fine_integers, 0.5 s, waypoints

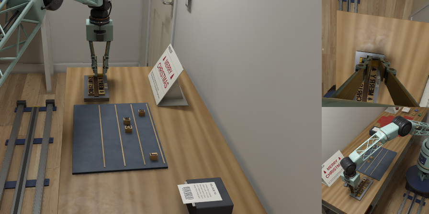R 1030 265 56, 0 0 -100, 64 -77 0, 24. Base. Camera -247 -744 820, 77 40 -51, 50 -86 7
102974,26541,5632,29509,10751,46,2433,0,0,0

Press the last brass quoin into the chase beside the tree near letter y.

103212,26569,4682,29520,10751,4,1479,0,1,-1
